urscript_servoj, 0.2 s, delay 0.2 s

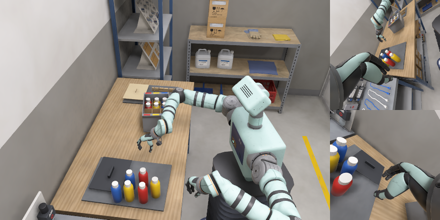R joints 86 49 -71 104 88 -112 136, 546 -124 214, 8 4 -100, 90 -43 5, 44, tips 12 12 105, 18 68 106, 4 68 106. L joints 28 100 2 120 148 -79 1, 363 282 341, 4 -4 -100, -50 86 -6, 12, tips 12 -27 105, 17 -52 105, 4 -51 106. Torso joints 301. Base. Camera 554 993 1307, -8 -80 -60, -99 11 -1
servoj([1.5014, 0.8505, -1.2456, 1.8101, 1.5411, -1.9464, 2.3654]) # right
rq_move(117) # right
set_thumb([0.012, 0.012, 0.105]) # right
set_index([0.018, 0.068, 0.106]) # right
set_middle([0.004, 0.068, 0.106]) # right
servoj([0.4840, 1.7468, 0.0295, 2.0982, 2.5786, -1.3815, 0.0148]) # left
rq_move(218) # left
set_thumb([0.012, -0.027, 0.105]) # left
set_index([0.017, -0.052, 0.105]) # left
set_middle([0.004, -0.051, 0.106]) # left
set_torso([0.301])
set_base([0.000, 0.000, 0.0000])

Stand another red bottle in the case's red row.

servoj([1.5081, 0.6128, -1.2672, 1.6008, 1.4125, -1.8723, 2.2971]) # right
set_thumb([0.013, 0.012, 0.105]) # right
servoj([0.4859, 1.7467, 0.0285, 2.0996, 2.5785, -1.3802, 0.0161]) # left
set_index([0.018, -0.052, 0.105]) # left
set_middle([0.004, -0.052, 0.106]) # left
